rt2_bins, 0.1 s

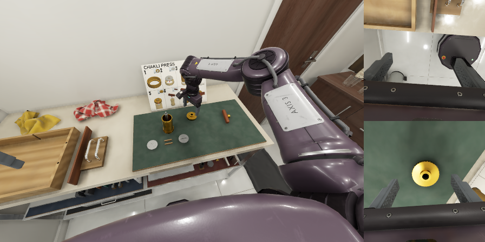R 631 -176 101, 0 0 -100, 87 50 0, 92. L 341 472 292, 0 0 -100, 0 -100 0, 110. Base. Head -12 51. Camera 130 -14 633, 61 -13 -78, -21 -98 0

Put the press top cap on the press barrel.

0 129 125 122 128 128 134 42 128 128 128 128 128 128 0 128 128 128 128 128
